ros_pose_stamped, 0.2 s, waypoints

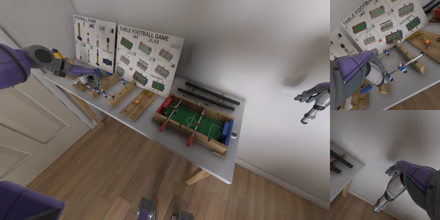R 539 -396 934, 0 0 -100, 96 -27 0, 96, tips 15 -12 123, 21 106 124, 4 106 125, -13 107 122. L 523 478 864, 0 0 -100, -96 28 1, 0, tips 15 -36 124, 16 -57 126, 7 -43 64, -10 -42 56. Base. Head 14 52. Camera 178 19 1239, 60 15 -78, 25 -97 0
right_pose: {position: {x: 0.5392, y: -0.3961, z: 0.9341}, orientation: {x: -0.798, y: -0.602, z: 0.001, w: 0.000}}
right_gripper: {position: 0.0960}
right_thumb: {thumb_x: 0.0151, thumb_y: -0.0120, thumb_z: 0.1231}
right_index: {index_x: 0.0211, index_y: 0.1057, index_z: 0.1242}
right_middle: {middle_x: 0.0040, middle_y: 0.1062, middle_z: 0.1253}
right_ring: {ring_x: -0.0125, ring_y: 0.1068, ring_z: 0.1216}
left_pose: {position: {x: 0.5232, y: 0.4783, z: 0.8643}, orientation: {x: 0.602, y: -0.799, z: -0.003, w: 0.000}}
left_gripper: {position: 0.0000}
left_thumb: {thumb_x: 0.0153, thumb_y: -0.0359, thumb_z: 0.1241}
left_index: {index_x: 0.0159, index_y: -0.0565, index_z: 0.1256}
left_middle: {middle_x: 0.0069, middle_y: -0.0435, middle_z: 0.0636}
left_ring: {ring_x: -0.0100, ring_y: -0.0421, ring_z: 0.0563}
base: {forward: 0.0000, left: 0.0000, turn_left: 0.000}
head: {pan: 0.248, tilt: 0.901}

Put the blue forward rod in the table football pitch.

right_pose: {position: {x: 0.5390, y: -0.3961, z: 0.9339}, orientation: {x: -0.798, y: -0.603, z: 0.002, w: -0.001}}
right_thumb: {thumb_x: 0.0149, thumb_y: -0.0119, thumb_z: 0.1231}
right_index: {index_x: 0.0211, index_y: 0.1056, index_z: 0.1243}
right_middle: {middle_x: 0.0039, middle_y: 0.1062, middle_z: 0.1253}
right_ring: {ring_x: -0.0126, ring_y: 0.1067, ring_z: 0.1216}
left_pose: {position: {x: 0.5232, y: 0.4783, z: 0.8663}, orientation: {x: 0.602, y: -0.799, z: -0.003, w: 0.000}}
left_thumb: {thumb_x: 0.0165, thumb_y: -0.0489, thumb_z: 0.1199}
left_index: {index_x: 0.0183, index_y: -0.0423, index_z: 0.1204}
left_middle: {middle_x: 0.0069, middle_y: -0.0445, middle_z: 0.0630}
left_ring: {ring_x: -0.0100, ring_y: -0.0422, ring_z: 0.0561}
base: {forward: 0.0000, left: 0.0002, turn_left: 0.000}
